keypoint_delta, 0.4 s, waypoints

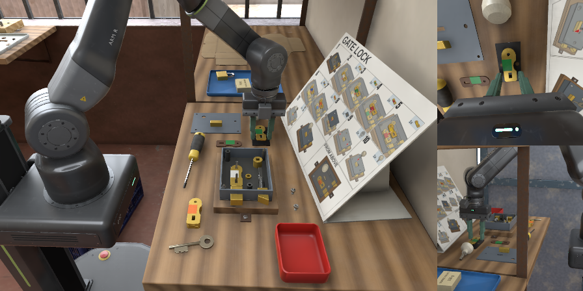R 113 512 734, 0 100 0, 100 0 -4, 35. Camera 537, -1 60 80, 100 1 0

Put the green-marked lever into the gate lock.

R500500500535500499465500501
